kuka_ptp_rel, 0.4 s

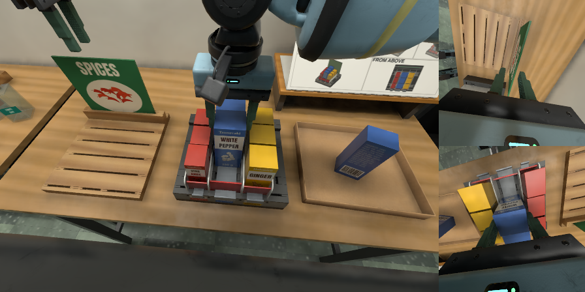R joints 134 13 -90 98 106 -92 -95, 442 5 1012, 0 -1 -100, 1 100 -1, 59. L joints 143 45 -97 76 -76 103 -58, 574 333 1087, 0 0 -100, 100 0 0, 28. Torso joints 384. Base. Camera 195 6 1276, 58 5 -81, 8 -100 0

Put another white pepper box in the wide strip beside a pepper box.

R: PTP_REL {A1 -0.54, A2 -0.01, A3 -0.21, A4 0.26, A5 -0.57, A6 0.32, A7 0.20}
R: GRIP(53.1)
